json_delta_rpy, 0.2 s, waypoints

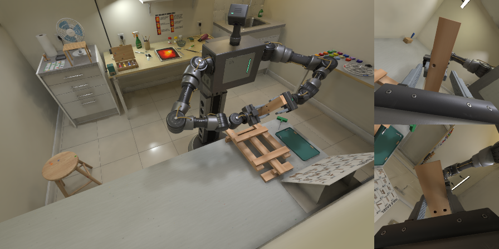R 431 -6 322, 0 100 0, -87 0 49, 47. L 449 40 348, 0 -100 0, -87 0 49, 68. Base. Camera 921 -689 975, -64 26 -73, 40 92 -2

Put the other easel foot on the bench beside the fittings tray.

{"right": {"position": {"x": 0.0, "y": -0.3, "z": 0.3}, "rotation": {"roll": 0.1, "pitch": 0.0, "yaw": 0.0}, "grip": 0.34}, "left": {"position": {"x": -2.8, "y": -26.0, "z": 2.8}, "rotation": {"roll": 0.0, "pitch": 0.0, "yaw": 0.1}}}
